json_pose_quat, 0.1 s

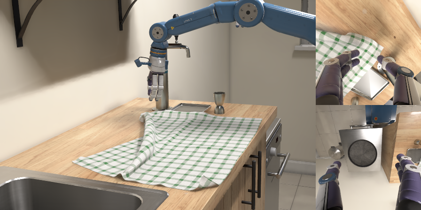R 533 -234 1226, 0 0 -100, 0 100 0, 126, tips 0 -75 146, 12 74 147, -12 74 147. L 757 264 997, 19 -1 -98, 63 -77 13, 41, tips 0 30 145, 12 -28 147, -12 -28 147. Camera 76 1709 1340, 40 -88 -23, -91 -41 -4
{"right": {"position": [0.533, -0.234, 1.226], "rotation": [0.001, 0.001, -1.000, 0.000], "gripper": 0.126, "thumb": [0.000, -0.075, 0.146], "index": [0.012, 0.074, 0.147], "middle": [-0.012, 0.074, 0.147]}, "left": {"position": [0.757, 0.264, 0.997], "rotation": [0.036, 0.936, 0.339, 0.090], "gripper": 0.041, "thumb": [0.000, 0.030, 0.145], "index": [0.012, -0.028, 0.147], "middle": [-0.012, -0.028, 0.147]}}

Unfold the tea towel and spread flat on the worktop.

{"left": {"position": [0.756, 0.268, 0.998], "rotation": [0.034, 0.936, 0.339, 0.089], "index": [0.012, -0.029, 0.147], "middle": [-0.012, -0.028, 0.146]}}
